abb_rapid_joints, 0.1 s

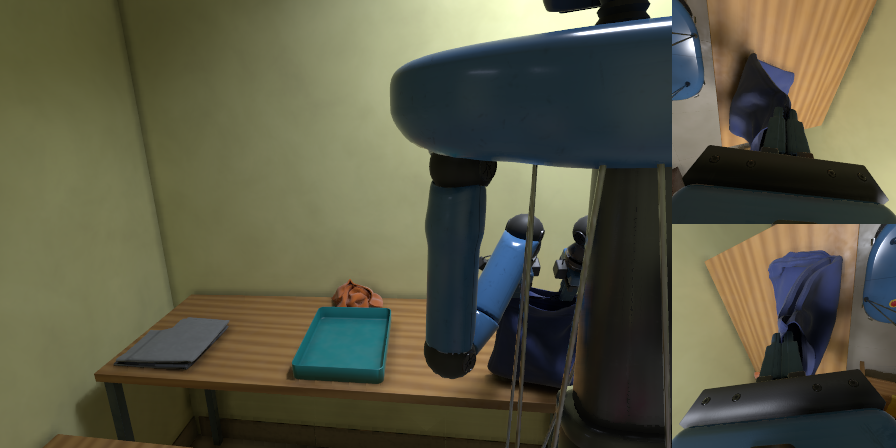R joints -41 -12 144 -18 -107 -58, 358 -61 270, 49 3 -87, -87 1 -49, 4. L joints -42 -11 145 -19 -108 -58, 357 63 277, 50 -2 -87, 87 1 50, 6. Torso joints 758. Base. Camera -698 281 746, 94 21 -25, 20 -98 -7
T_ROB_R: MoveAbsJ [-41.3,-11.6,143.7,-18.3,-107.0,-57.7], vmax, fine, tool0;
T_ROB_R: g_MoveTo 3.9;
T_ROB_L: MoveAbsJ [-41.7,-11.3,144.8,-19.4,-108.2,-58.1], vmax, fine, tool0;
T_ROB_L: g_MoveTo 6.3;
Set_torso [758.0];
Set_base [0.0,0.0,0.0];

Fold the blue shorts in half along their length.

T_ROB_R: MoveAbsJ [-41.2,-11.4,143.2,-18.3,-106.6,-57.7], vmax, fine, tool0;
T_ROB_R: g_MoveTo 0.0;
T_ROB_L: MoveAbsJ [-41.2,-11.2,144.6,-19.2,-107.9,-58.5], vmax, fine, tool0;
T_ROB_L: g_MoveTo 4.7;
Set_base [-0.1,-0.1,0.0];
